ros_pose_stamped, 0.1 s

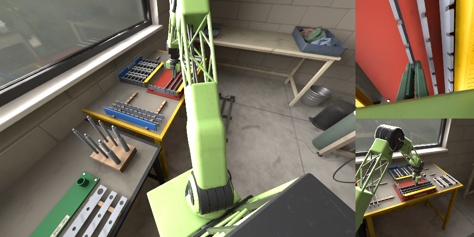R 853 -244 35, 0 0 -100, -76 -66 0, 5. Base. Camera 9 159 627, 58 -30 -76, -46 -89 0
pose: {position: {x: 0.8530, y: -0.2435, z: 0.0354}, orientation: {x: -0.910, y: 0.415, z: 0.002, w: 0.000}}
gripper: {position: 0.0047}
base: {forward: 0.0000, left: 0.0000, turn_left: 0.000}

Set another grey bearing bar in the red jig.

pose: {position: {x: 0.8529, y: -0.2435, z: 0.0294}, orientation: {x: -0.909, y: 0.417, z: -0.001, w: -0.001}}
gripper: {position: 0.0000}
base: {forward: -0.0001, left: 0.0002, turn_left: 0.000}
